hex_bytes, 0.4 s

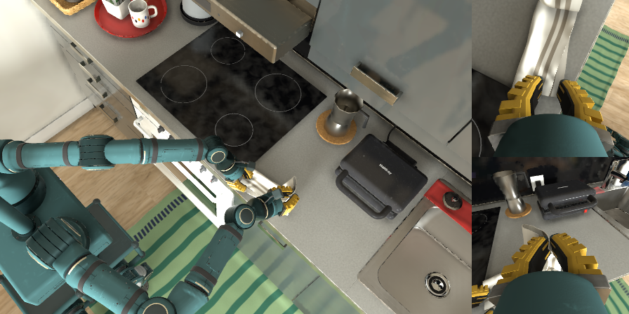R 207 1178 460, 81 34 47, 52 -9 -85, 1. L 72 1294 558, 51 84 -16, -45 10 -89, 25. Camera 2226, 3 89 45, 100 -3 0

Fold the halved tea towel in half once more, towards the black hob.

800800800800800800F8B7E97FC810800800800CBE
